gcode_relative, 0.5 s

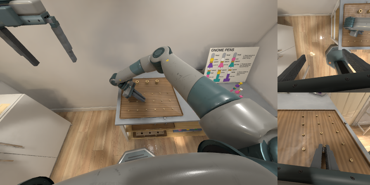R 525 -122 845, -33 -70 -63, -90 43 0, 11. L 504 252 1249, 0 0 -100, 0 -100 0, 128. Base. Camera 131 -11 1454, 61 -11 -79, -18 -98 0

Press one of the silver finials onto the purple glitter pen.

T1 G91 G1 X-1.1 Y0.5 Z18.9 A0.0 B0.0 C0.0 S0.3
